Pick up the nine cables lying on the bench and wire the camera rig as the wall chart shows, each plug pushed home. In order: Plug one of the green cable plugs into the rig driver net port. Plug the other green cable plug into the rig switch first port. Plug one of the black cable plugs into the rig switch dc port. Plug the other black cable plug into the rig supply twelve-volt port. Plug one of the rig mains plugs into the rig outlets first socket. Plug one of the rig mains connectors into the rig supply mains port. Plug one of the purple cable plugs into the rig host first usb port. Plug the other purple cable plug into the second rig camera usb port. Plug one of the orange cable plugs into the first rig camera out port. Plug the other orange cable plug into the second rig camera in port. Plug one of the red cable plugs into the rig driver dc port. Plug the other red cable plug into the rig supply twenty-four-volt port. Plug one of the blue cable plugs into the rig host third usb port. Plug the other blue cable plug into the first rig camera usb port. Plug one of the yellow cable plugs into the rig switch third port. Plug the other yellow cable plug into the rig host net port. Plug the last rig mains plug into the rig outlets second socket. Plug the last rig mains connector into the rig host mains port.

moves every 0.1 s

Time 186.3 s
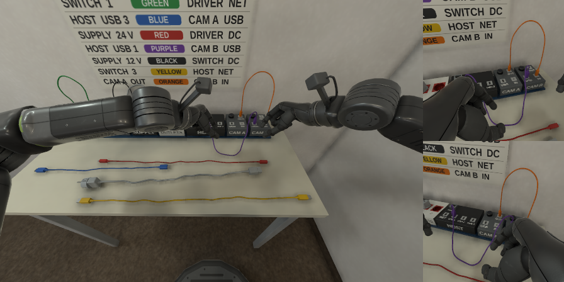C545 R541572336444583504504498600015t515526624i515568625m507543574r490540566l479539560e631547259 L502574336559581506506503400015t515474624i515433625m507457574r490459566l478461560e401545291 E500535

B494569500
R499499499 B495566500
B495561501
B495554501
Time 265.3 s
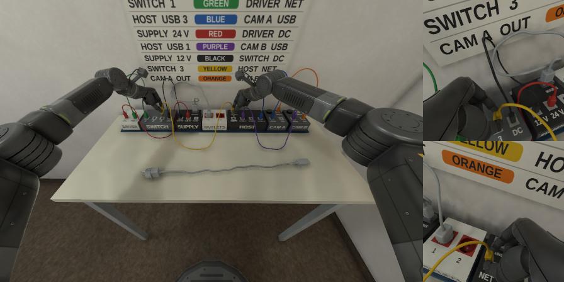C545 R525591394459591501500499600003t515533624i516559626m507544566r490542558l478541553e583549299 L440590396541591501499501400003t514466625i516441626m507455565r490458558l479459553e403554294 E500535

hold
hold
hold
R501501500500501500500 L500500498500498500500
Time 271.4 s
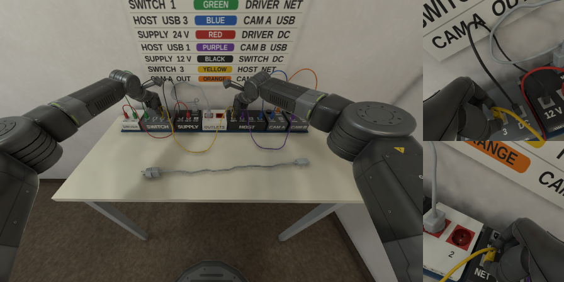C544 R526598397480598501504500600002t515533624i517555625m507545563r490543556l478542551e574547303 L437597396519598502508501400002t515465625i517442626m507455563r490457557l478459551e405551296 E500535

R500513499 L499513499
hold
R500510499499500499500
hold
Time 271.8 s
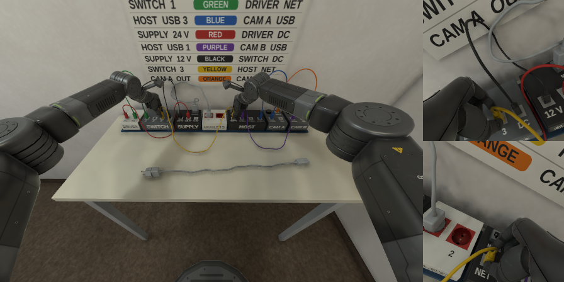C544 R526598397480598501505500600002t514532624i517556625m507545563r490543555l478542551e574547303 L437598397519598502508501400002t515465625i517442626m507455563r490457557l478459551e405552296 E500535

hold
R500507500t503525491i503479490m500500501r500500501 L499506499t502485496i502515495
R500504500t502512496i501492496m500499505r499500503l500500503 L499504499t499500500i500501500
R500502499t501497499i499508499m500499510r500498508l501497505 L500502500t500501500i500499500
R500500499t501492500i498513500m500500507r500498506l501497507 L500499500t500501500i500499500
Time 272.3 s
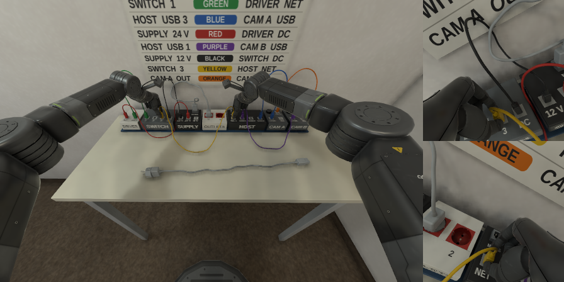C544 R526598396481598500504501600004t514531624i517557624m507544568r490542559l478541553e574547302 L437598396518598501508500400004t514467625i516440627m507455563r490457557l478459551e405551296 E500535

R501496499t501492500i498515501m500500504r500499505l501498507 L500493499t501501499i500498499
R502490499t500493500i498509501m499500502r500499504l501500506 L500486498t501501499i500497499
R504482498t500497500i499502500m499500502r500499504l501500504 L498479498t501507499i499492499m500500502r500501502l500501501
R506474498t499500500i500499500m500500502l500500503 L496472497t500511499i499491500m500501507r500503504l501502505
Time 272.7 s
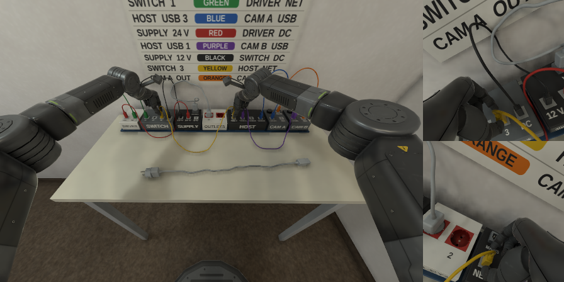C545 R527595396481598500505501600019t515523624i515570625m506544573r490540565l479539561e575545301 L437594395518598501508500400009t515470624i516437626m507455564r490458557l478459551e405549295 E500535

R508465496t500501500m500500502l500501500 L493464495t500507500i499493500m500500506r500502506l500501504
R509458492l500500499e505479495 L491457492t500502500i499497500m499500506r500500504l500501503e498479497
R510456486 L491457486m499500505r500500503l500500502
R509459478l500500499 L493462478m500500502r500500502
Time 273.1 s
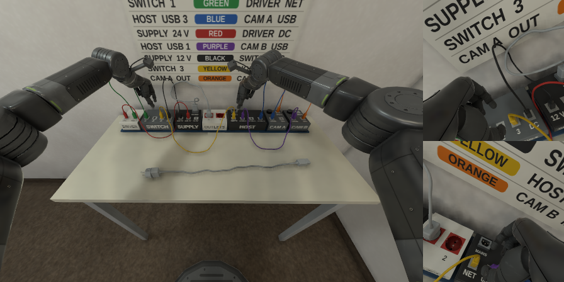C545 R530580393481598500504501600017t515524624i515570625m506543574r490540566l479539560e578538299 L433579393518598501508500400019t515477624i515430626m506456571r490459562l478460556e403542293 E500535

R506472464 L497474463m500500502r500500502l501500502
R504483451 L500484451m500500502r500500502
R501493441e540486476 L501492442m500500502r500500502l500500502e459497466
R499496437e537486475 L501495441m500500501e463498465
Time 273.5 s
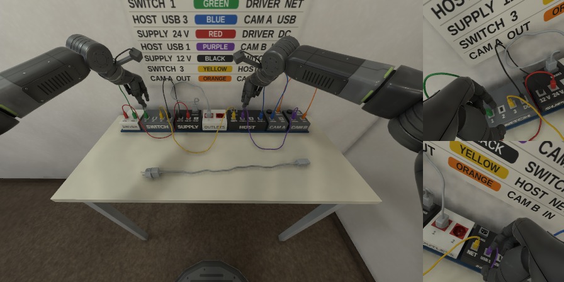C544 R532572377481598501505500600017t515524624i515570625m506543574r490540566l479539560e592531291 L433572377518598502508500400018t515476624i515430626m506456574r490460565l479461558e389540282 E500535

R499497436e533489475 L501495441e467500465
R501498438e530493476 L502496443e472500467
R502498449 L502497452
R502499462 L501499462
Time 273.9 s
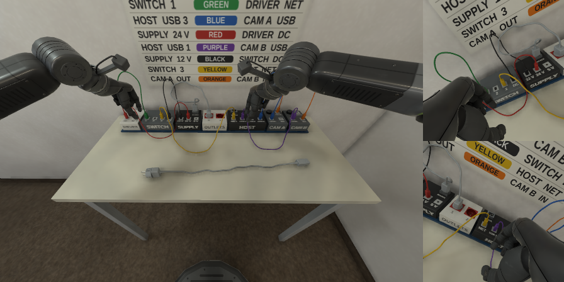C544 R532572355481598501505500600017t515524624i515570625m506543574r490540566l479539560e605528282 L433571356518598502508501400018t515476624i515430626m506456574r490460566l478460559e377539270 E500535

R501499480 L500500479
L500500492
R500500499
hold
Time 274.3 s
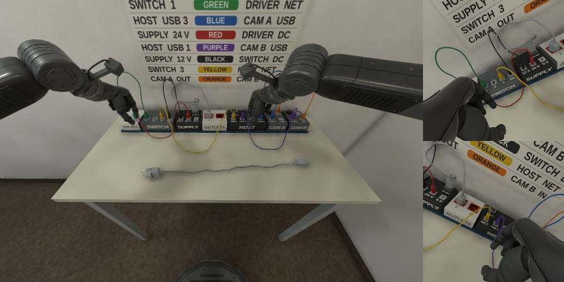C544 R532572350481598500505501600017t515524624i515570625m506543574r490540566l479539560e607528280 L433571351518598501508500400018t515476624i515430626m506456574r490460566l478460559e375540266 E500535

hold
hold
hold
Rt500496501i500505501m500500504
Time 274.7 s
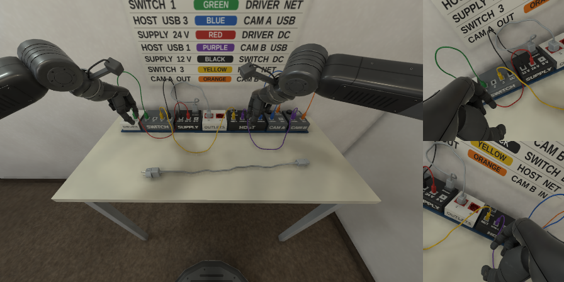C544 R532572350481598500504501600017t515524624i515570625m506543574r490540566l479539560e607528281 L433571351518598501508500400018t515476624i515430626m506456574r490460566l478460559e375540266 E500535

Rt500486502i500517502m499505522
Rt500474501i504525501m498528544
Rt500470499i506526499m499552545
Rt500477497i506518497m501552527
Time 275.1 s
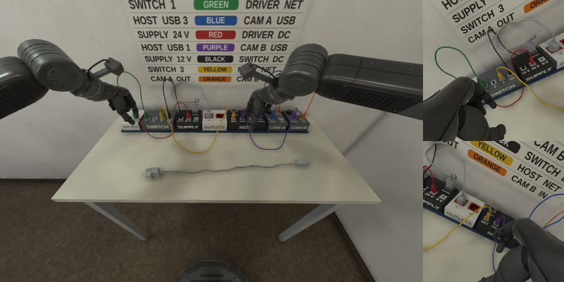C544 R532572350481598500504501600077t515496625i520598626m504579623r490540566l479539560e607528280 L433571351518598501508500400018t515476624i515430626m506456574r490460566l478460559e375540266 E500535

Ri505511497m502537507
Rm502518500
hold
Rm500503500
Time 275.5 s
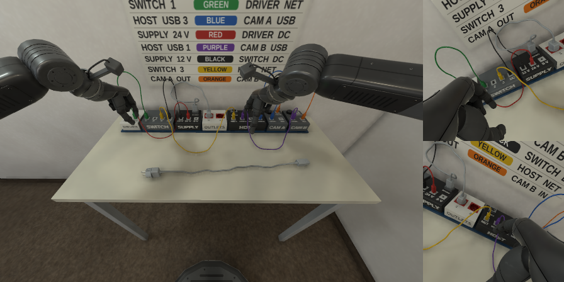C544 R532572350481598500504501600096t515488623i523605624m507606626r490540566l479539560e607528280 L433571351518598501508500400018t515476624i515430626m506456574r490460566l478460559e375540266 E500535

R502499499t500502501i500493502m500497500 L501499498t500503500i500497500
R509501497500500499500t500508502i500487502m500491500 L504501495500500503500t500506500i500495500
R519503494500499497500t500511501i500484501m500488500 L507503491500500507500t500505500
R535506490500498495500t500513501m500489500 L513505484499500512500
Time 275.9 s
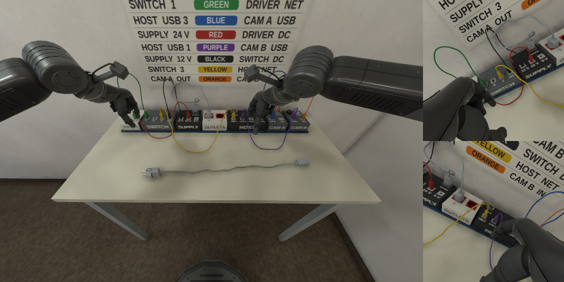C544 R536573348483599499504501600082t514496625i523591626m506596625r490540566l479539560e609528279 L434572348512599501508500400025t515481624i515425626m506456574r490460566l478460559e376540267 E500535

R547507487501497494500i500491500m500488500e526508475 L516506477499500516500
R555509486501497493500i500489500m500488500e530510469 L519507474498500518500
R556510487500497492500t500503498i500489500m500488500e528512469 L519508474498500519500
R557512489500497492500t500507499i500491500m500488500e526516469 L519509474498500519500
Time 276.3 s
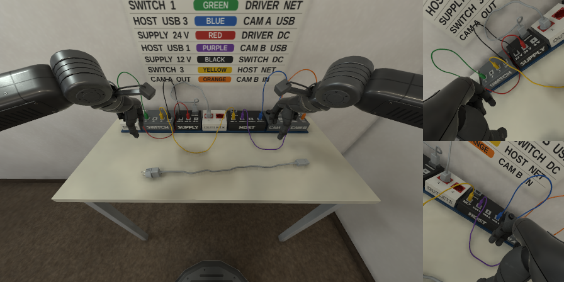C544 R557577344493600500500500600060t515505625i523578626m506581626r490540566l479539560e619533268 L440576339489599499508500400026t515481624i515425626m506456574r490460566l478460559e379536272 E500535

R556515490500497492500t500510500m500495500e524516468 L518513474498500519500
R550515490500496492500t500511500m500495500 L517514477498500519500
R543513490500496491500t500502500i500498499m500498499 L516514481498500520500
R533514491500496491500t501509499i500494499m500493498r500500498l500500498 L513516484498500521500e533488526
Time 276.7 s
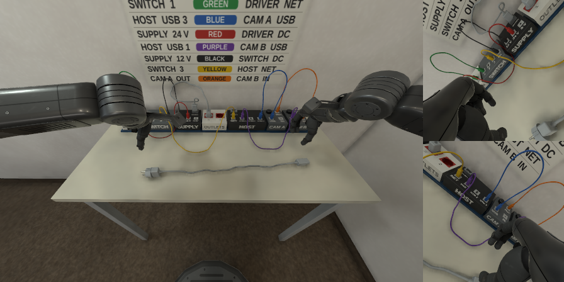C544 R576582340504600500495500600045t515514624i523574625m506575625r490540566l479539560e627538256 L445581331463593497508500400026t515481624i515425626m506456574r490460566l478460559e388531280 E500535

R526515492501497491500t500503500i501500500m500499500r500500499l501500500 L510518487498500521500e534484523
R522517493501496491500t500505499i500499500m500498500 L509518488498501521500e541479521
R520518493501496491500t500501500i500503500m500503501r500500501l500500501 L510519488498500521500e547475520
R520519494500496491500i500502500 L510520488499500521500e550477519
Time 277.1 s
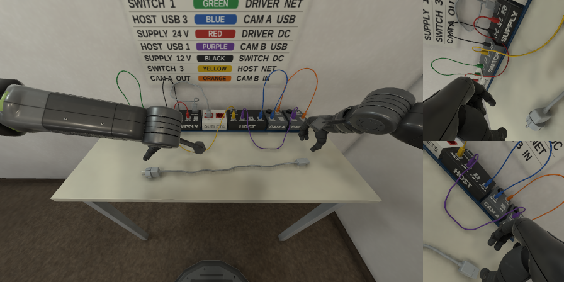C544 R585589338515599501490500599039t515519624i524573625m506574625r490540566l479539560e630542251 L448588326439579495508500400026t515481624i515425626m506456574r490460566l478460559e403524288 E500535

R519519495500497491500 L508520490499500519500e552483517
R513525496500497493500 L505527492499500516500e549492516
R507529497501498494500 L502532495499500513500e543501515
R502529498 L501530498499500508500
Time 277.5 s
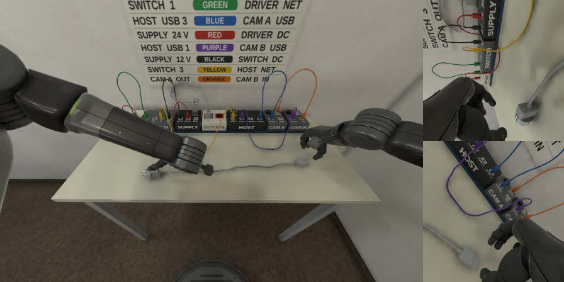C544 R590600337524597502486501599040t515519624i524575625m506575625r490540566l478539560e631545249 L449598324423564494508500400026t515481624i515425626m506456574r490460566l478460559e422520295 E500535

R501523498500499497500 L500523499499500505500
R499511499 L500511499
hold
R499499499 L499500499
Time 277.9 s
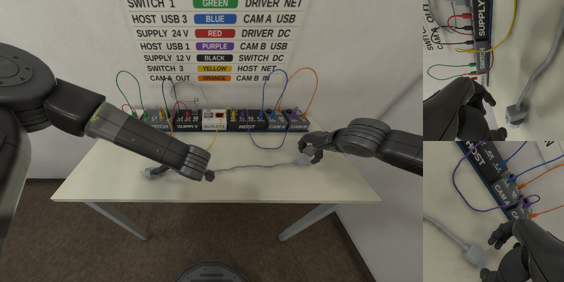C545 R591604336526597502485502599040t515519624i524575625m506575625r490540566l478539560e631547249 L449602323421562494508500400026t515481624i515425626m506456574r490460566l478460559e427523297 E500535

hold
hold
hold
hold
R498498499 L498499500
